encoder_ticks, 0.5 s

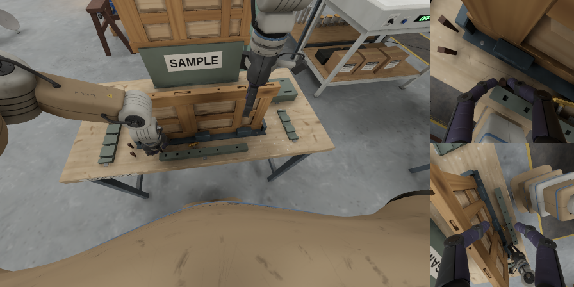R joints 130 16 -109 106 -70 32 22, 379 -136 312, 1 3 -100, -93 37 0, 45, tips 0 -31 146, 0 30 146. L joints 91 11 -124 97 -63 -18 -62, 416 194 42, 22 15 -96, 52 -85 -1, 18, tips 0 18 146, 0 -17 147. Torso joints 518. Base. Camera 108 -9 610, 47 -7 -88, -13 -99 0
3529,2224,810,3253,1248,2415,2298,45,0,-31,146,0,30,146,3089,2170,631,3153,1327,1842,1345,18,0,18,146,0,-17,147,518,0,0,2048

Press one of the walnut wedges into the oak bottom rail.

3529,2224,810,3253,1247,2416,2298,45,0,-31,146,0,31,146,3089,2170,631,3154,1327,1842,1346,0,0,5,142,0,3,140,518,0,0,2048
